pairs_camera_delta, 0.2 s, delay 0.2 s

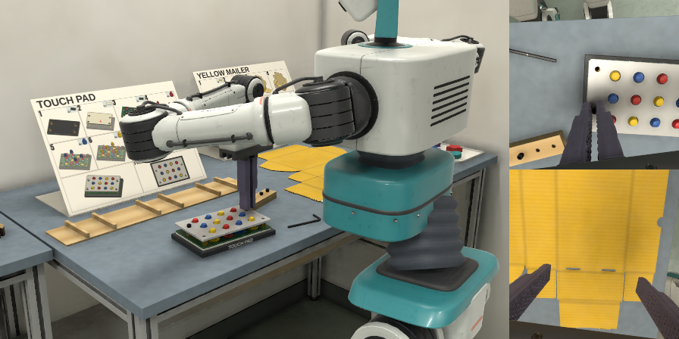R 262 -88 1606, 0 95 30, 61 24 -76, 126. L -16 76 1326, 1 95 30, -65 23 -73, 8. Base. Camera 1354, 0 -95 -30

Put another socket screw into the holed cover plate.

R: position x=+0 y=+0 z=+0 | L: position x=-2 y=+0 z=-1 rotation rx=+0.4 ry=+48.5 rz=+15.7 grip=-2 | base forward=+0 left=+0 turn_left=+0.0
